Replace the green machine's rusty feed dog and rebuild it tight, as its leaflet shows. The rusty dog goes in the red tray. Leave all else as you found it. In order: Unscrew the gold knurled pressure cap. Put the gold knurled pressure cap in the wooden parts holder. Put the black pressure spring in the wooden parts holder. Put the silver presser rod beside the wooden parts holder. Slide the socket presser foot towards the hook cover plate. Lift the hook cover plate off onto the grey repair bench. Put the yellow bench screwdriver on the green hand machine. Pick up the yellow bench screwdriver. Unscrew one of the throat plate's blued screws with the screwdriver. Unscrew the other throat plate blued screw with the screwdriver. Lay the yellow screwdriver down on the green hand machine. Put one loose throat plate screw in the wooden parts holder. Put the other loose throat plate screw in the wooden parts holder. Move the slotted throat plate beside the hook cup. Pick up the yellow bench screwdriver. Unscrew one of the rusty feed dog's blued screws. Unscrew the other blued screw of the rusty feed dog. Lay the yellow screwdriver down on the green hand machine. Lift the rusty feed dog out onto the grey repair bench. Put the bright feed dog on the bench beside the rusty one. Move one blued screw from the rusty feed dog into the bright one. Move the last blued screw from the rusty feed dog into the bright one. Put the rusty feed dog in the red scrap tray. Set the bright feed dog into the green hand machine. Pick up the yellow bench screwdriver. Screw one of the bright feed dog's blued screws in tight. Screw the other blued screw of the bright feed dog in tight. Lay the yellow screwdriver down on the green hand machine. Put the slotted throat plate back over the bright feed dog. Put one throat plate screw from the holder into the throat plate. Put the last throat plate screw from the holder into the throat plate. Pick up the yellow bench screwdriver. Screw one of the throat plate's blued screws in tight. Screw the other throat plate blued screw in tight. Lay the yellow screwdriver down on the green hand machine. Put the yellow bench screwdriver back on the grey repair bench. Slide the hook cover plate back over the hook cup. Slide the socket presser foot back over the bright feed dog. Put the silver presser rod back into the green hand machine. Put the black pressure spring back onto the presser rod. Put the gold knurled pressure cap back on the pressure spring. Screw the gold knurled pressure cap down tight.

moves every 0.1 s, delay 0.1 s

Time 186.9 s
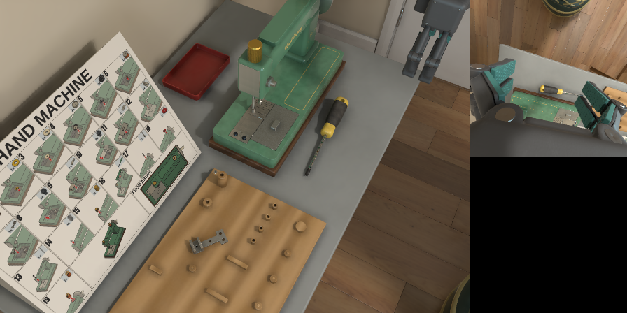C555 R586653419499600500450500413112e677518418

hold
B501500506
B505500521
R499500499 B509500538
R497501498 B512501550
B513501555
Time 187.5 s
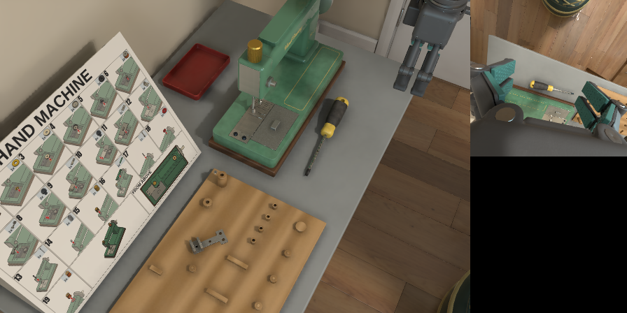C555 R577653409499600500458500409112e671518416

B512501549
B509500536
B505500518
R502499501
R502499502
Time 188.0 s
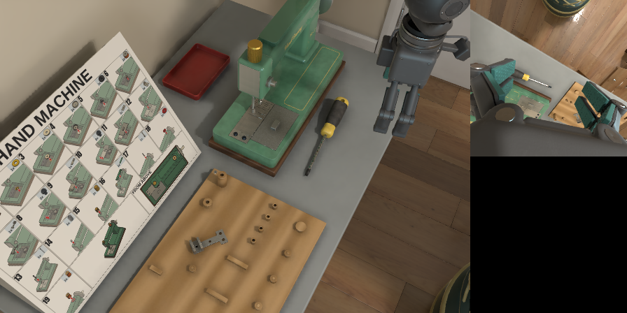C555 R565653390500600500470500405112e655518409

hold
hold
hold
hold
R492495504500511500493
R483490508500522500484
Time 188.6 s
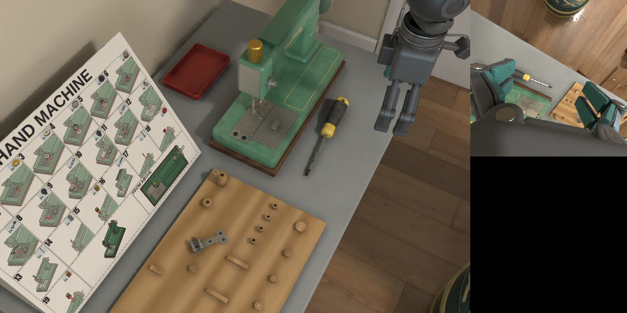C555 R565653391499600500468500405112e655518408

R478486510500528500500
R476485512500531500485
R475484513500532500500
R474485513500533500491
R474486513501533500500e488508489
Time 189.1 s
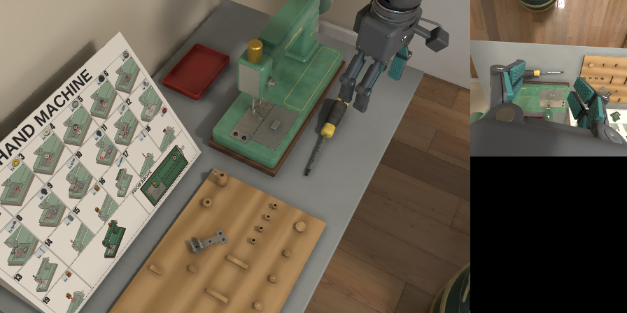C555 R552645397500600500421500438084e651520396

R474487513501532500492e486509498
R473488515500532500500e485509502
R473491514500532500493e483511502
R472494514500533500500e482513504
R471495514500533500494e480514504
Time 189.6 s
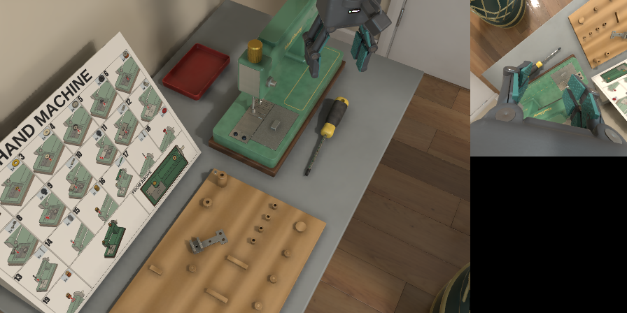C555 R537638405500600500400500497064e642526397

R470497515501533500500e479515506
R470500516501533501495e478517506
R469501516500532501500e477519501
R469501515500532500495e477520506
R469502515501533500500e477521505
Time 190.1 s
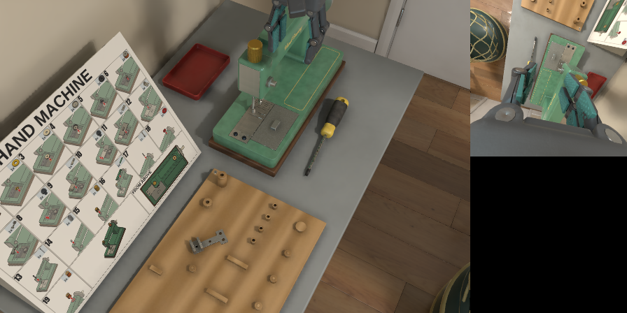C555 R520637414501600500418501557050e629536400

R471503515501531501497e478522498
R476501512500525501500
R483500508500519501500
R491500505501510500500
R498500501501503500500
